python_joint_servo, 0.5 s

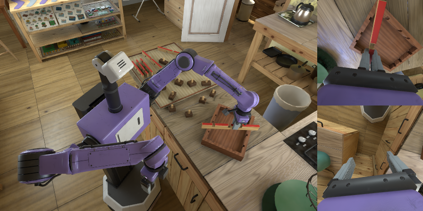R joints 170 31 42 106 4 -107 77, 392 -160 337, 0 0 -100, 0 100 0, 94. L joints 151 18 2 82 5 -80 53, 553 351 201, 0 0 -100, -52 85 0, 11. Torso joints 761. Base. Camera 564 -383 1067, -37 54 -75, 82 57 0
right.servo_j([2.960, 0.548, 0.725, 1.850, 0.062, -1.861, 1.348])
right.gripper.move(0.094)
left.servo_j([2.627, 0.318, 0.026, 1.438, 0.089, -1.404, 0.933])
left.gripper.move(0.011)
torso.move(0.761)
base.move(0.000, 0.000, 0.000)

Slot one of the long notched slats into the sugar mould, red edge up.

right.servo_j([2.960, 0.549, 0.725, 1.851, 0.061, -1.860, 1.347])
left.servo_j([2.689, 0.303, -0.070, 1.525, 0.114, -1.341, 1.151])
left.gripper.move(0.000)
